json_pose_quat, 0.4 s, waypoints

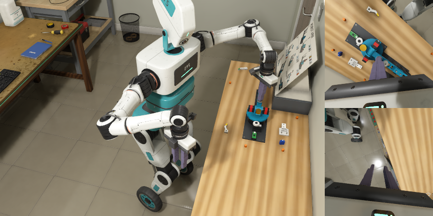R 400 -420 1064, 0 0 -100, 98 -17 0, 35. L 466 233 986, 0 1 -100, -91 42 1, 0. Base. Camera 882 -1102 2110, -47 58 -67, 79 61 -4
{"right": {"position": [0.400, -0.420, 1.064], "rotation": [0.001, 0.766, 0.643, 0.002], "gripper": 0.035}, "left": {"position": [0.466, 0.233, 0.986], "rotation": [0.001, -0.540, 0.841, 0.005], "gripper": 0.000}, "base": [0.000, 0.000, 0.000]}

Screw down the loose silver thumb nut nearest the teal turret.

{"left": {"position": [0.465, 0.233, 0.985], "rotation": [0.000, -0.849, 0.528, 0.002]}}
